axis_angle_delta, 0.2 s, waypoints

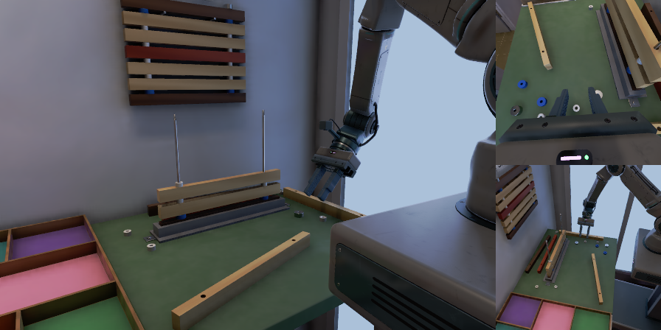R 510 -40 74, -6 67 -74, 100 9 0, 38. Base. Camera -103 461 315, 87 -45 -21, -46 -89 -1

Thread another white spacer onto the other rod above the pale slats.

position: -0.6 -1.7 -1.0; rotation: -0.40 0.44 0.81 0.8
base: 0.0 0.0 0.0
